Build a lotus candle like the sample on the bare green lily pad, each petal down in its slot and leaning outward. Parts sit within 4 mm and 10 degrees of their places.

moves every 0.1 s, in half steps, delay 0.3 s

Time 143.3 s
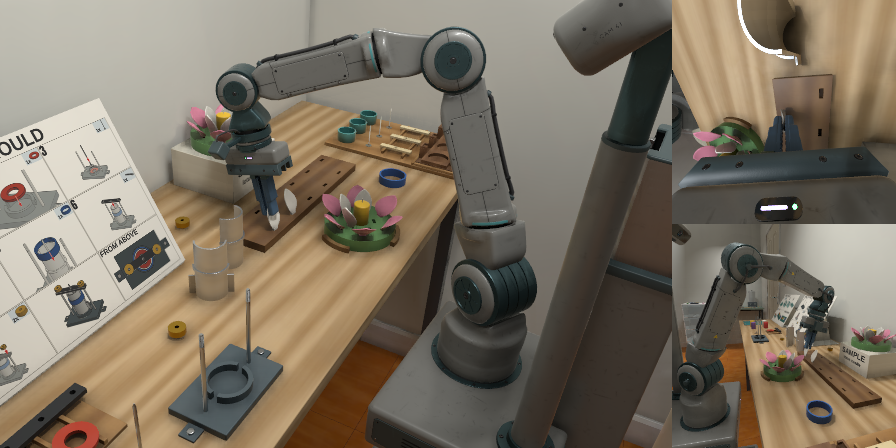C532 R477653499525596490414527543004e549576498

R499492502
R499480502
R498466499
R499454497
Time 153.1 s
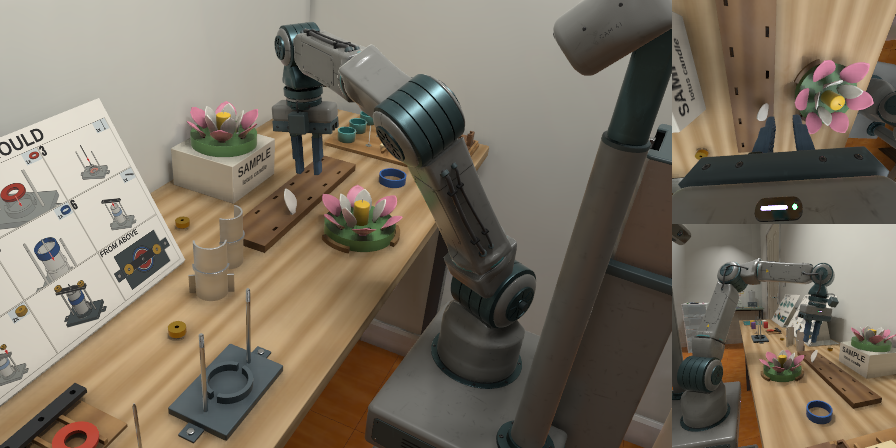C532 R490639514514598488592482466024e524584445

R506556496
R510548495500502500500
R510532497
R504518500
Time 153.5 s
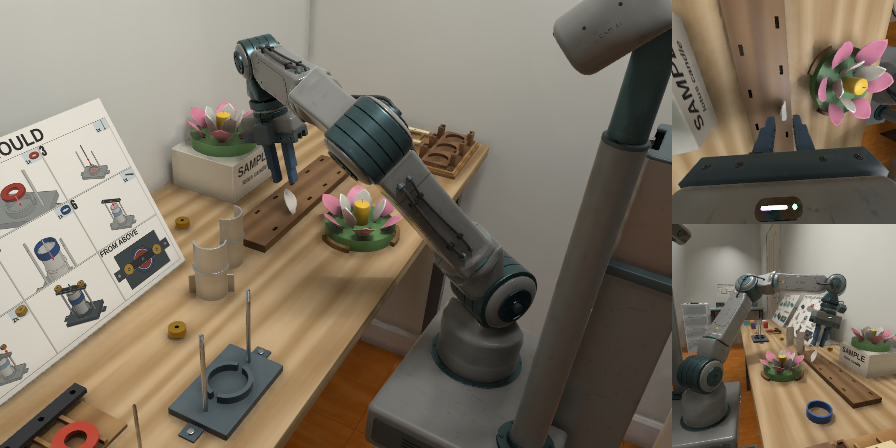C532 R484648515522597487587474457024e514591446

R503508499
hold
R500502500
hold
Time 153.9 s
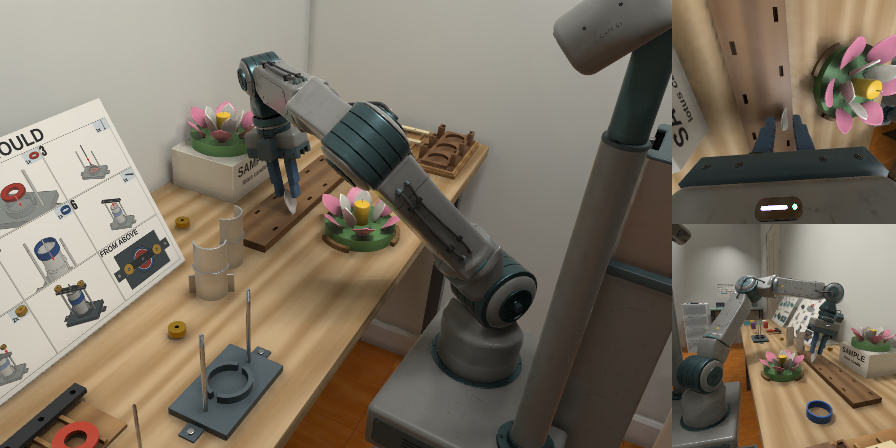C532 R486653514522597487587474457024e513592445

hold
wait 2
R502500501500500500496
hold
R500500500500500500496
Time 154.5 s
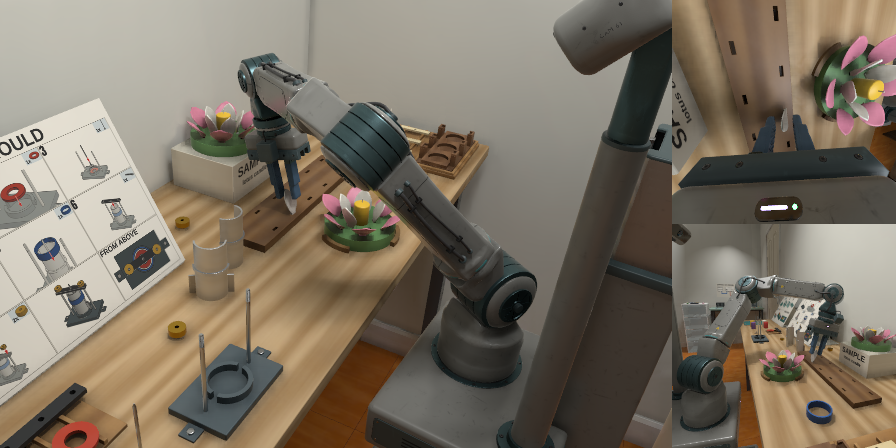C532 R485653514522597487587475457024e513592445

hold
R500500500500500500496
hold
R500500500500500500497
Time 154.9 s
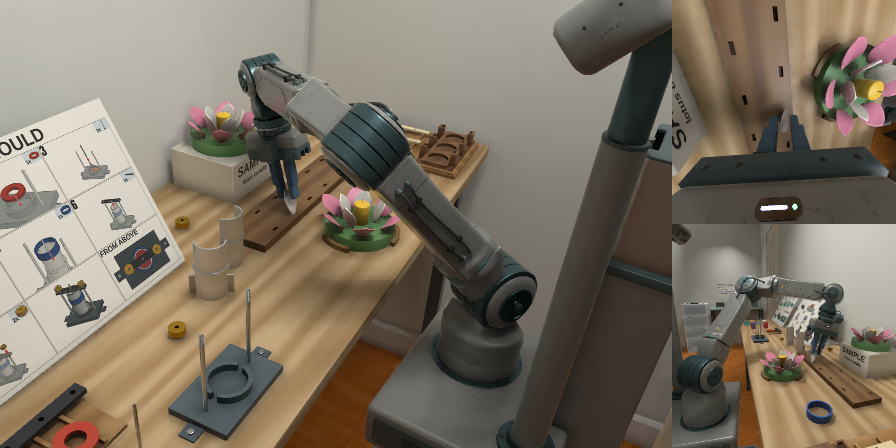C532 R486653514522597487587474457017e513592445

hold
R500500500500500500497
hold
R500500500500500500497
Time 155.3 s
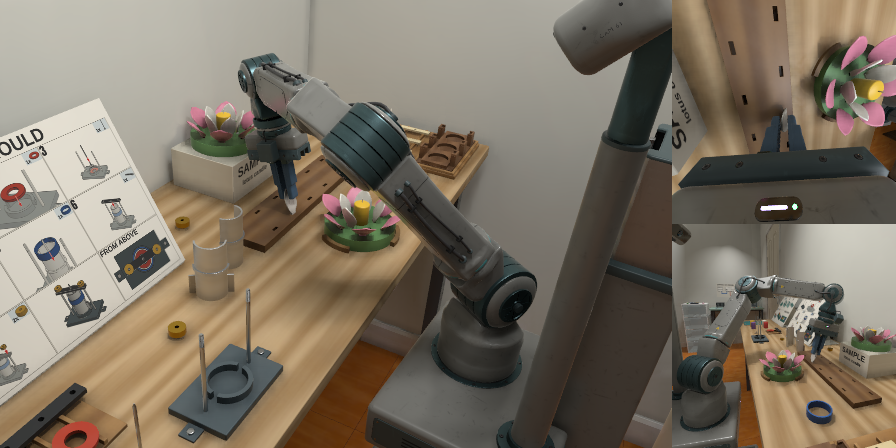C532 R486653514522597487587474457010e513592445

hold
hold
R497500501501500503506
hold
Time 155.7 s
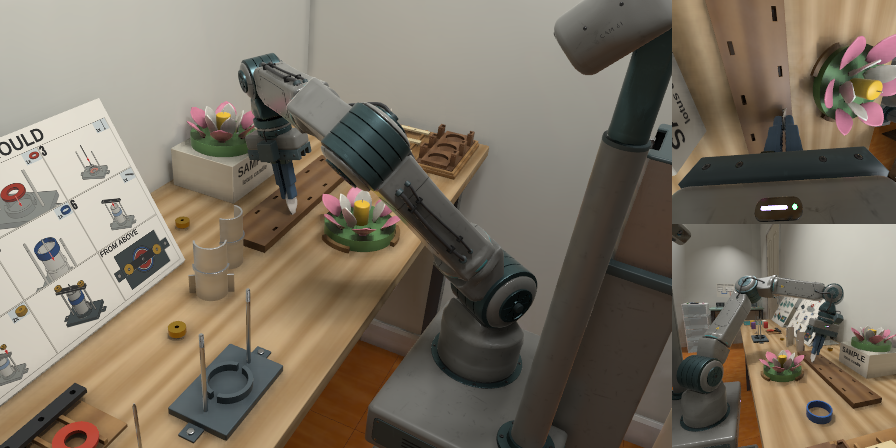C532 R486653514522597486586474457004e513592445

hold
R497500501500500500500
hold
hold
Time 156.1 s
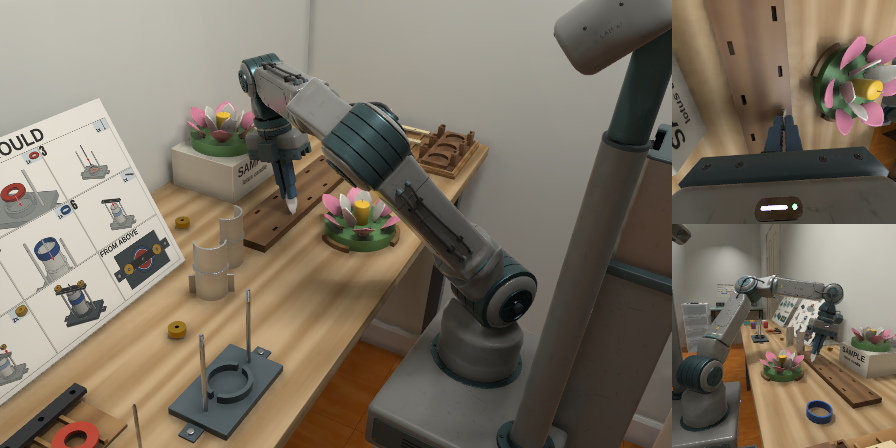C532 R486653514522597487587474457004e514592445

hold
Re511490504
Re526474515
Re538464523
Re540462529
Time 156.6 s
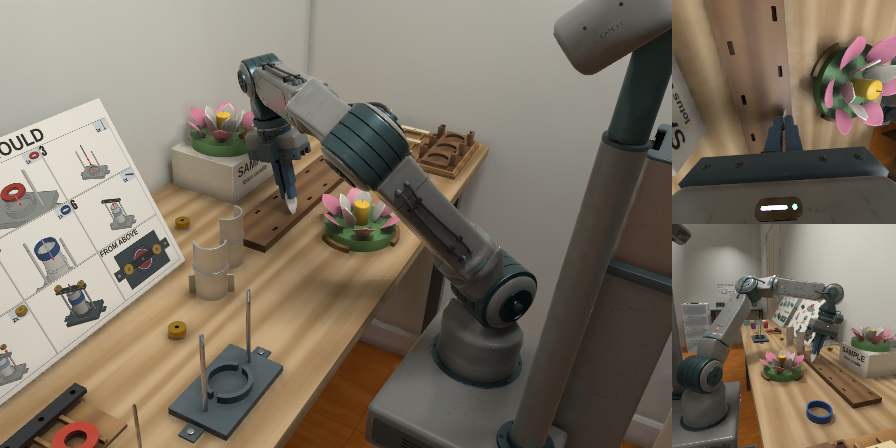C532 R486653514523596486586474457004e514592445

Re540464530
R497496501
R497488501
R496474500e512490507
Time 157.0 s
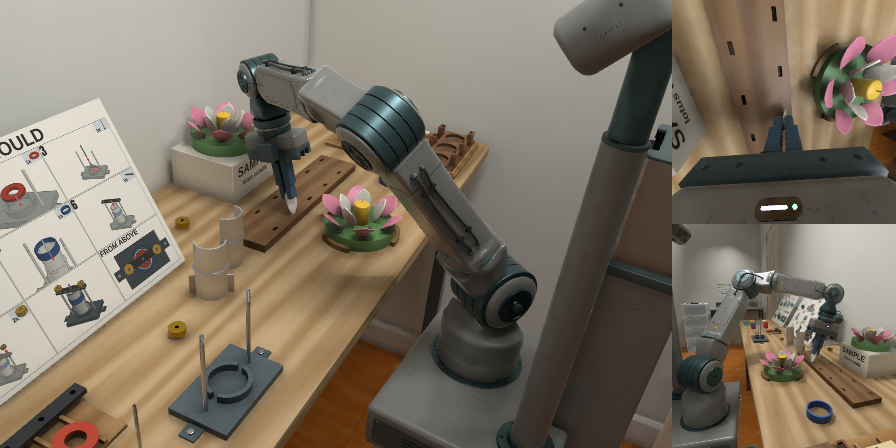C532 R486653514523596487586474457004e521585450

R496462500
R497450503
R499440502
R499442502499492502500
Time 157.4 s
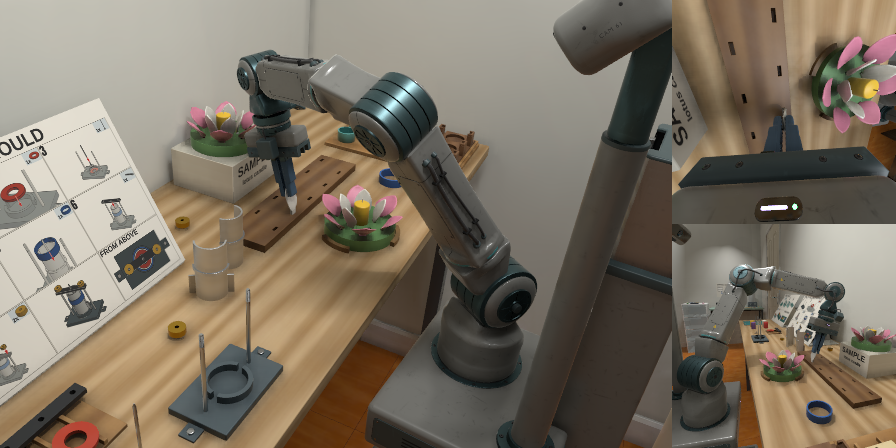C532 R485649514522597487587474457004e524582452

R500452500498482506500
R503466499497472507500
R508474497497466507500
R513482494497464507500e548476508
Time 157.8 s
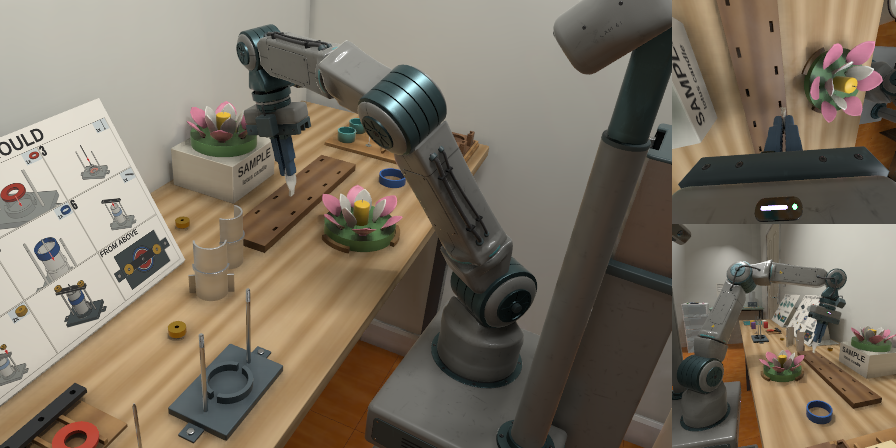C532 R485638515521597487588476460004e527580453

R518488492499462508500
R522492493499462508500
R521496489499462508500
R521498489500464506500
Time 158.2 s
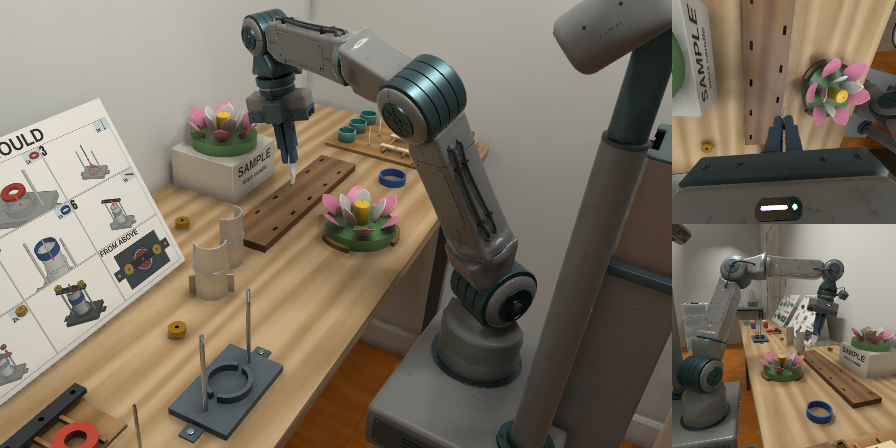C532 R487633514518598490596480483004e537575455

R523498490500464506500
R523500490500462506500
R523500492500462506500e582480547
R523500492500462506500
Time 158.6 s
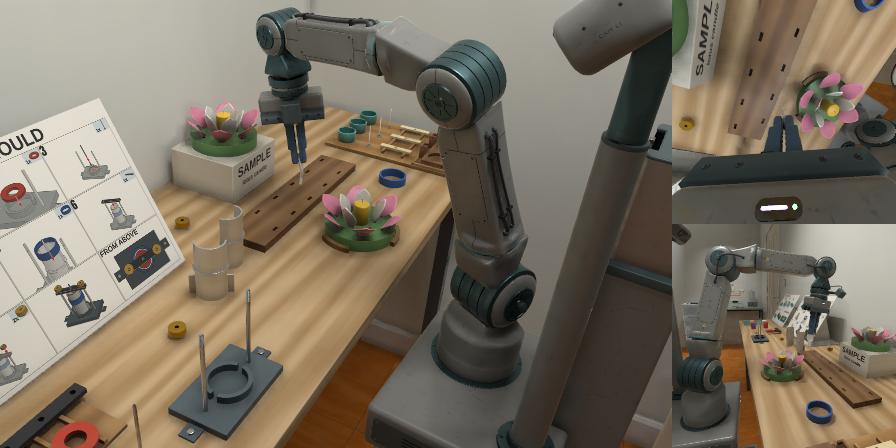C532 R492632512515599495599486509004e549570457

R523500492500462504500
R523502492500462504500
R520502493500464504500
R521500491502464505500
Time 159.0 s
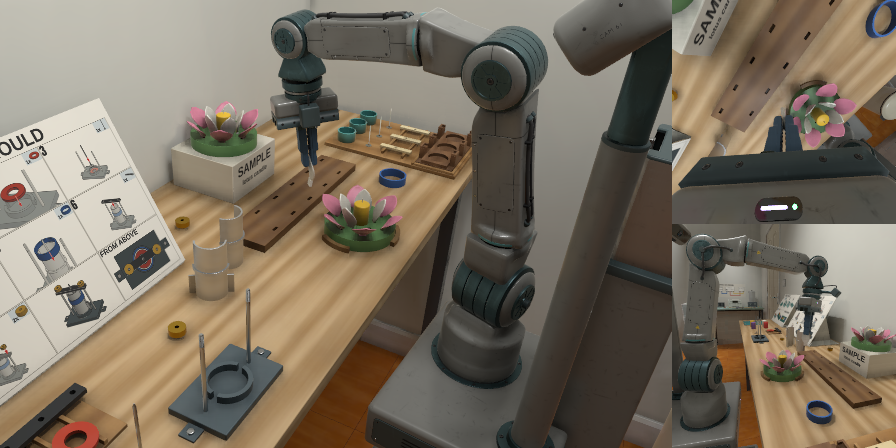C532 R496633510512599498593490536004e568567470

R521498489503462503500
R523496490503462503500
R521498489503462503500
R523498490503462503500
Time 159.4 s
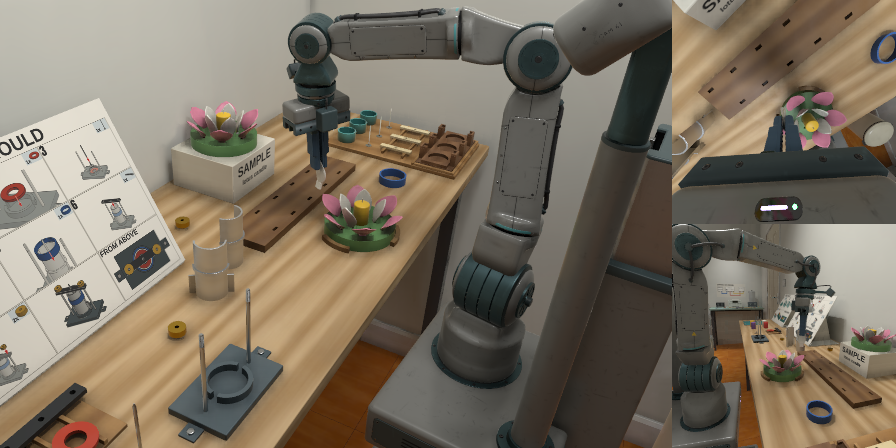C532 R500633509508600502580492559004e582570487

R521500491504462501500e536516533
R521500491504462501500e534516528
R521500489504462501500
R523500490504464501500
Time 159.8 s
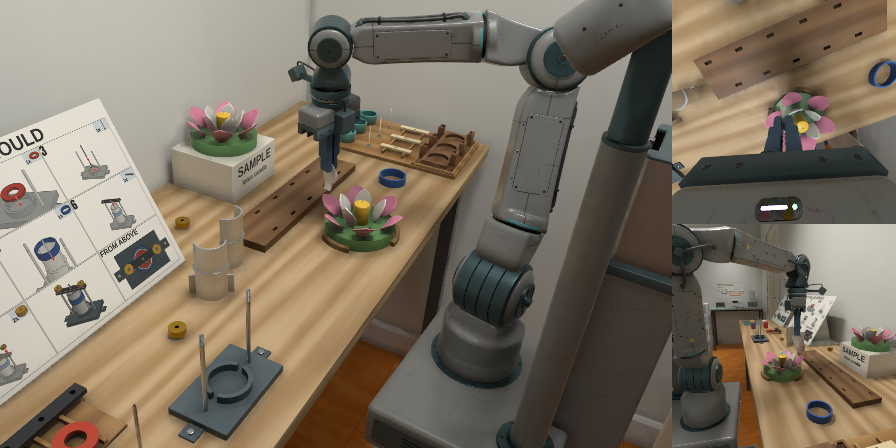C532 R505632507504600506561492579004e591573496

R523500490506464500500
R521500489506462500500
R521500489506462500500
R521500489507462498500
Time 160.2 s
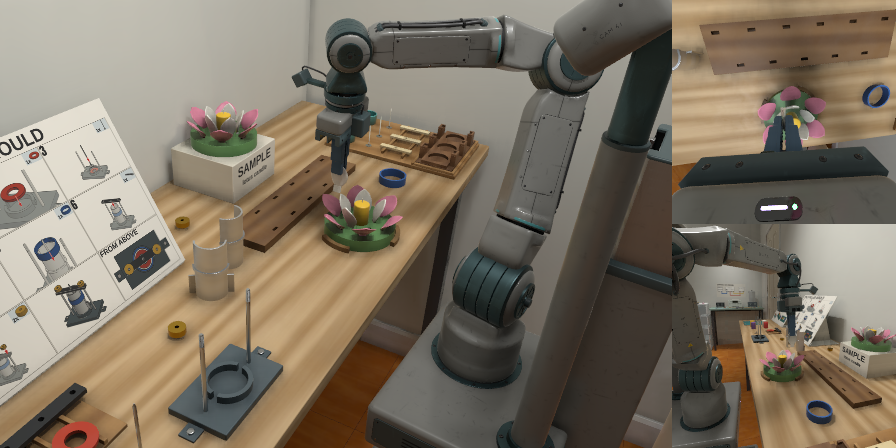C532 R509633505501599510539490592004e597577503

R523500490507462498500
R521500491507462498500
R521500491507464498500
R521500491507464498500e517520524
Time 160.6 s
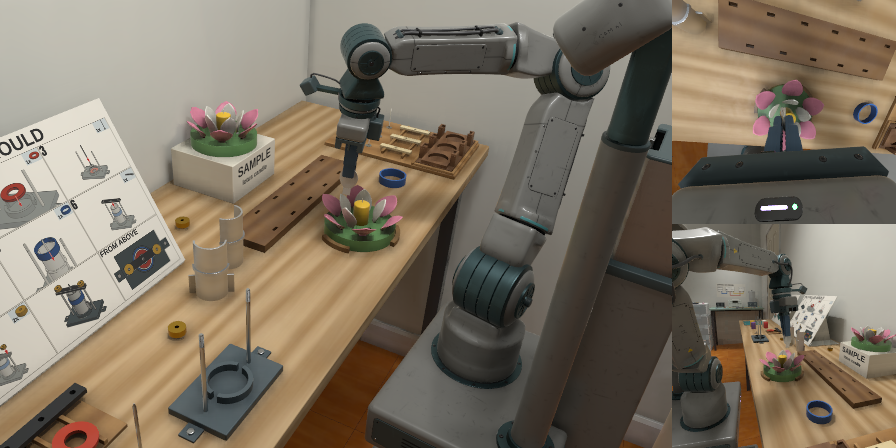C532 R513632503498599516512485598004e602582510

R523500492508464497500
R523500492510464497500
R521502489510464497500
R519506490508464497500
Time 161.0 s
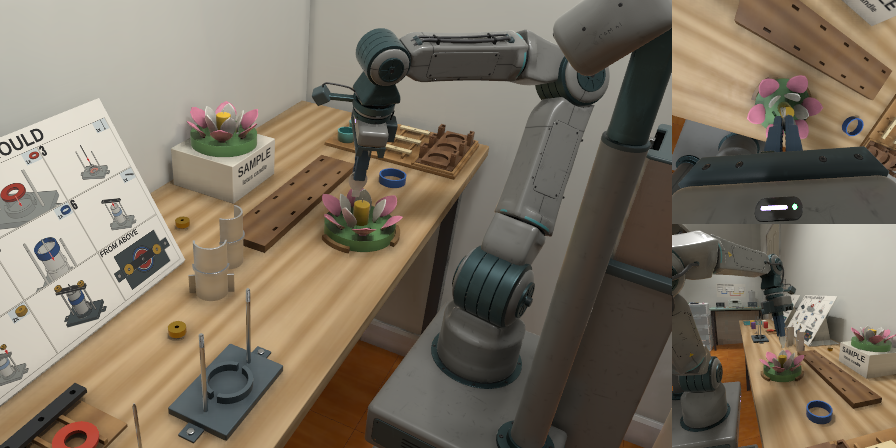C532 R517632501494598519486480597004e606587515

R518514492508468497500
R514532492505480498500
R508550495
R503556499500498500500
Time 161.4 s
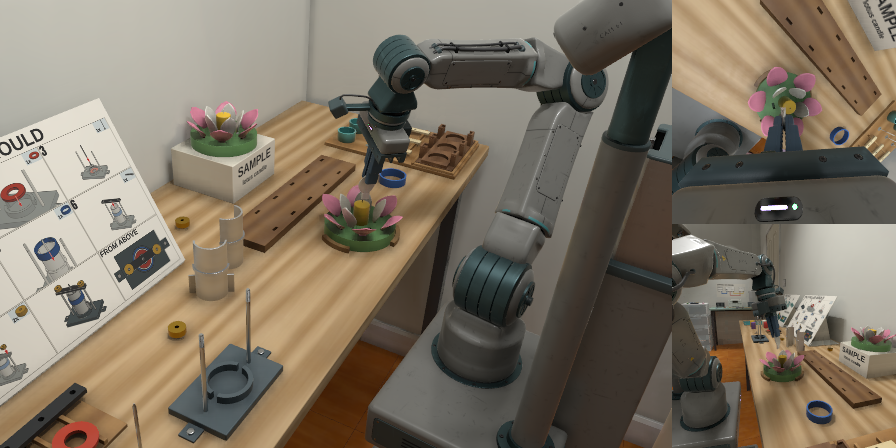C532 R521633499490597524461475589004e608592521

R501550498
R499530497
R498512499
R500502500
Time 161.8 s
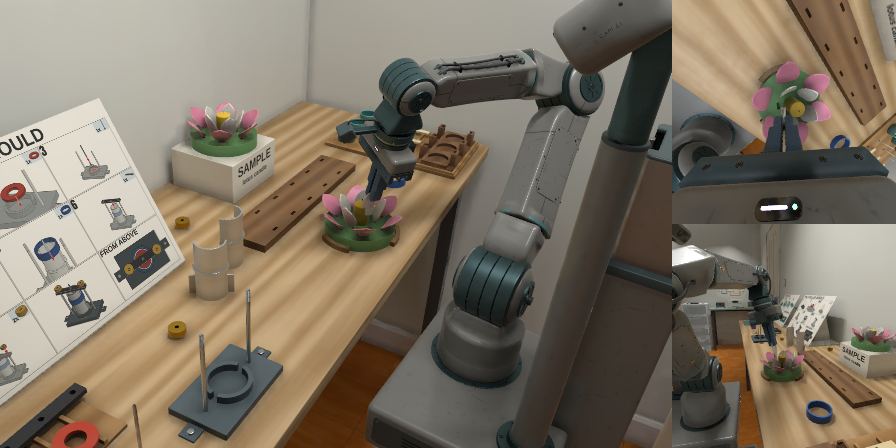C532 R523643499489596525456473586004e609594523

hold
hold
R500502500
R500506500
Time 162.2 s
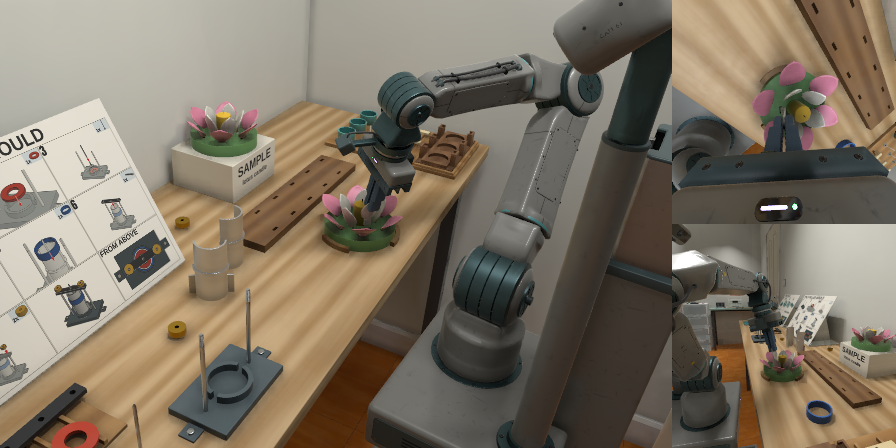C532 R523646498489596525456473586004e609594524

R500508500e504498495
hold
R500502500
R500502500
hold
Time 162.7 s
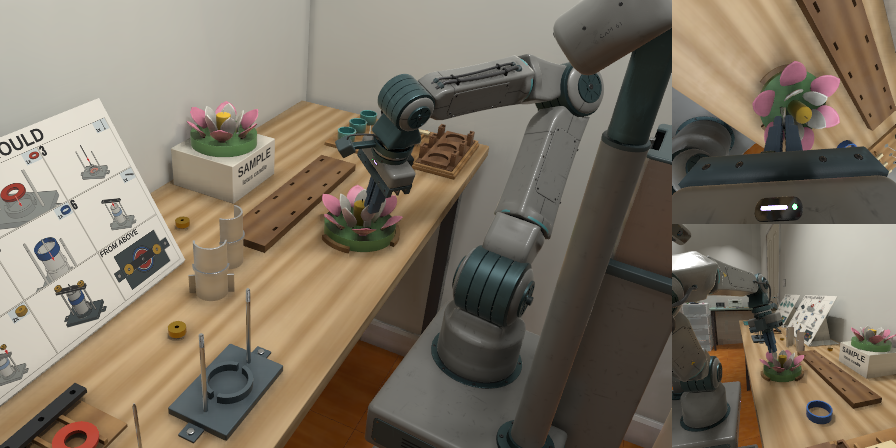C532 R523647498489596525456473586004e609594523

hold
hold
R501500503
R503502503
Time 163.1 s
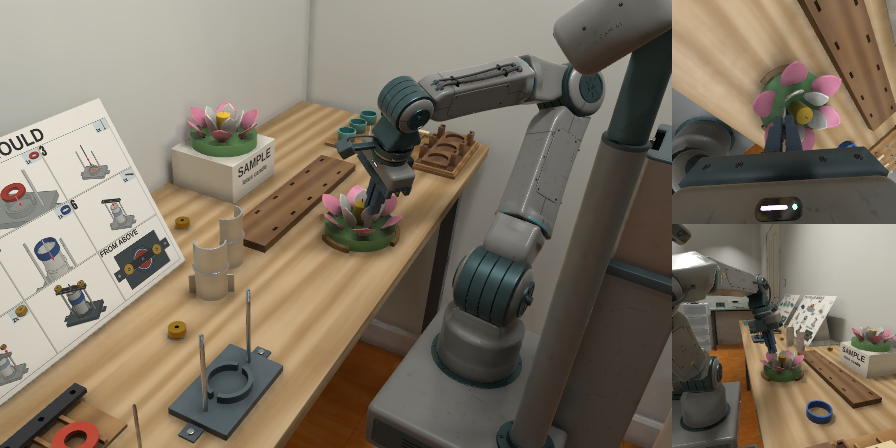C532 R523647498489596525456473586004e609594523

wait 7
R499500502
R499502502
R499504502
R500506500
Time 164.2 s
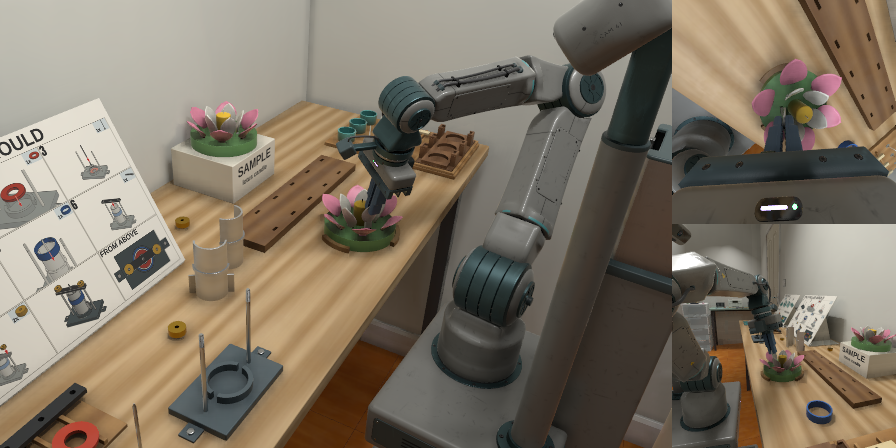C532 R523647499489596525456473586004e609595523

R500506500
R500508500
R499510502
R497508501
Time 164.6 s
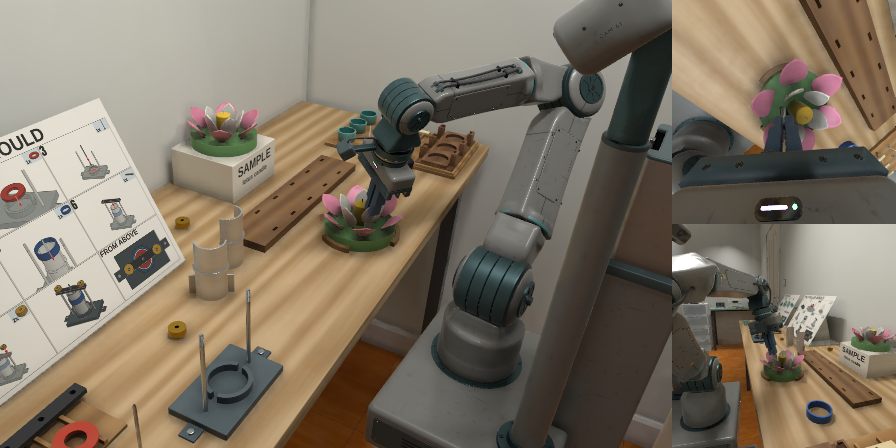C532 R523648499489596525456473586004e609595523

R498506499
R500506500
R500504500
hold
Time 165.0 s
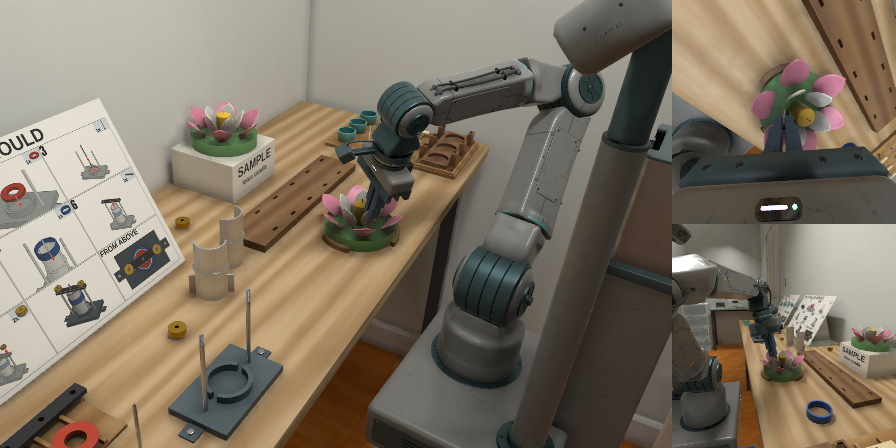C532 R523650499489596525456473586004e609595524

hold
R500498500500500500515
R500500500500500500510
R500500500
hold
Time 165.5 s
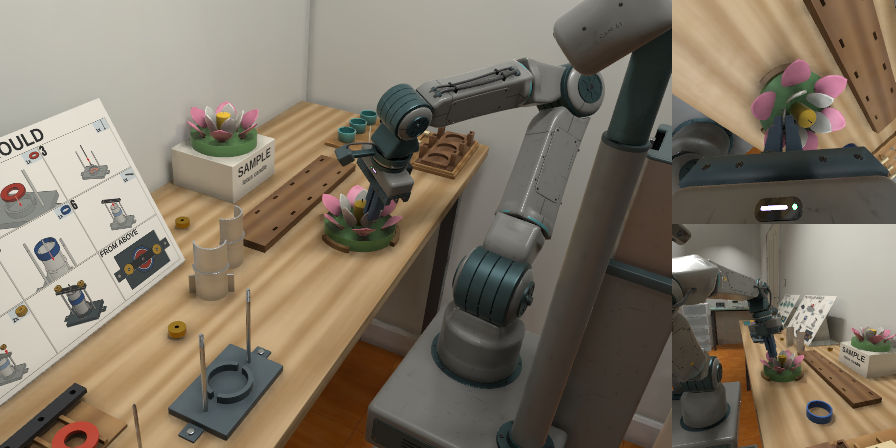C532 R523650499489596525456473586012e609595524

hold
hold
R501492498
R501484496
R505470491
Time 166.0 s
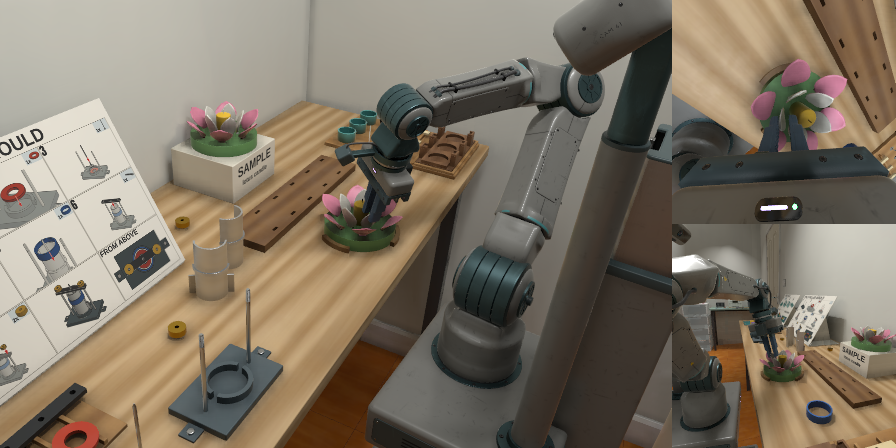C532 R523650499489596525456473586014e609595524

R506460490
R510444491496500499500
R513436501493500495526
R512436530488500493500
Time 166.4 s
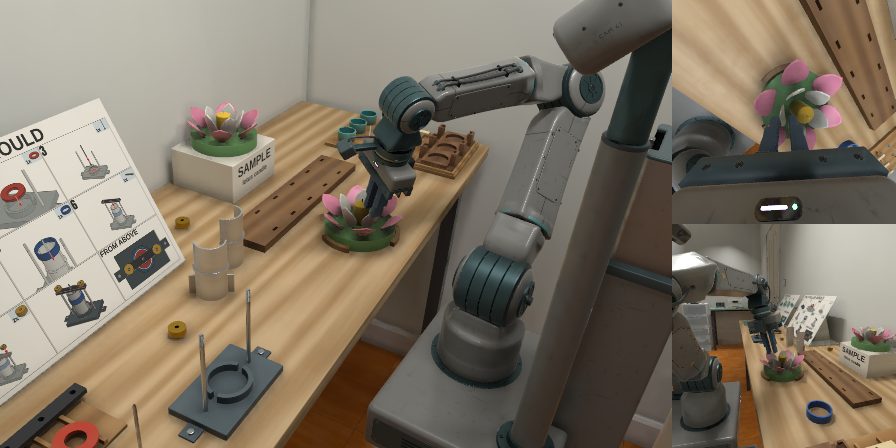C532 R524645497489596525456473586014e609594523

R510444562484500492540
R509450583482500491533e514510503
R506454584483500489535e520484471
R505458575485500490500e515466450
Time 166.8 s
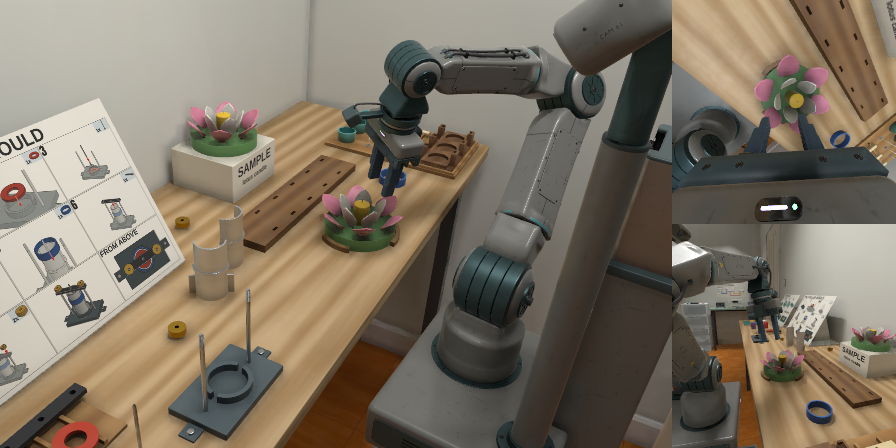C532 R526632503493598517455482587062e610597525

R504464568488500493512e505462448
R504472555491500495500e500466457
R504478545493502495500e495470464
R503486531495502496500e493478474
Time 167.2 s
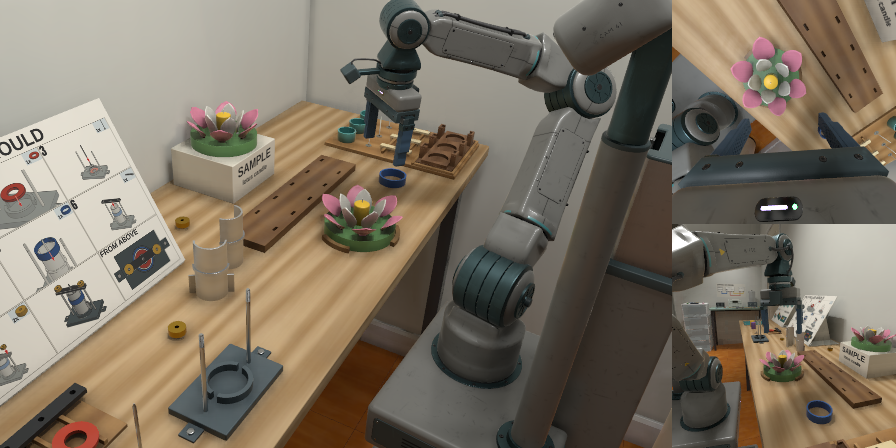C532 R527624519499600505454495589110e613592518

R501490520e493484480
R499494508498500499500e496492488
hold
hold
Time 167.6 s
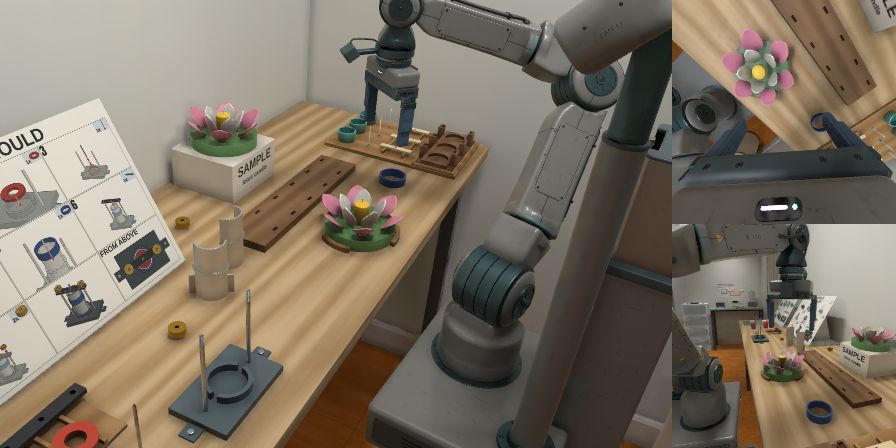C532 R528620526502600501454500589110e611587512

R500500500
hold
hold
hold
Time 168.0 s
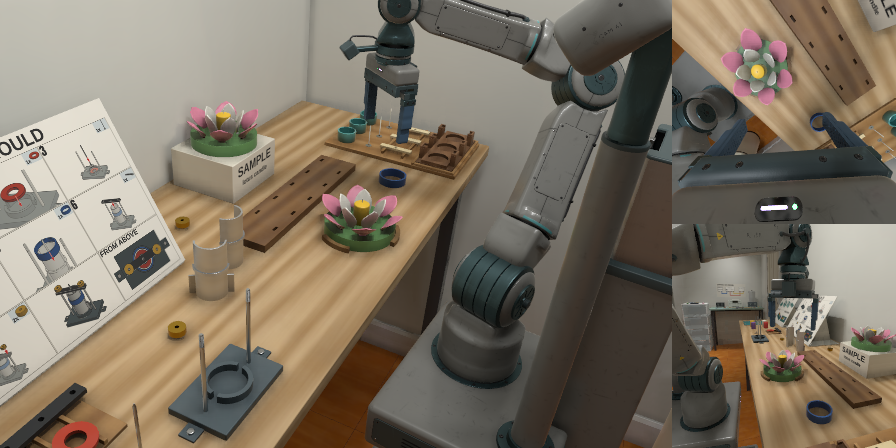C532 R528620526502600500454501589110e611587511

hold
hold
hold
hold
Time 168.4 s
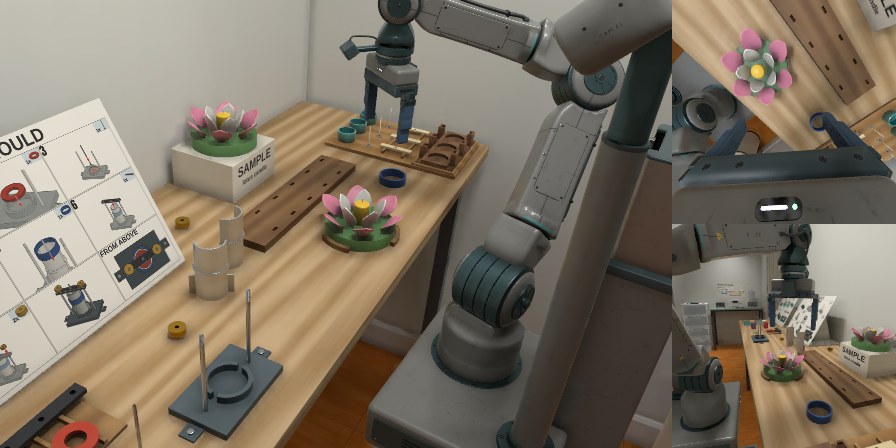C532 R528620526502600500454501589110e611587511

hold
hold
hold
hold
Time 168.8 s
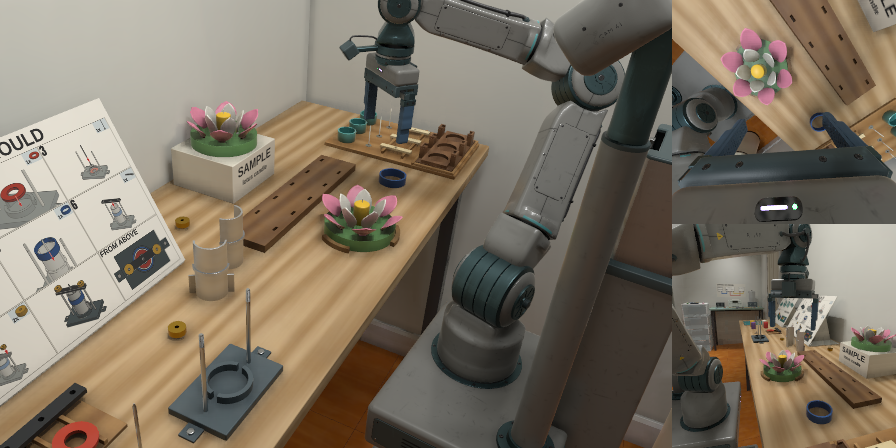C532 R528620526502600500454501589110e611587511

done
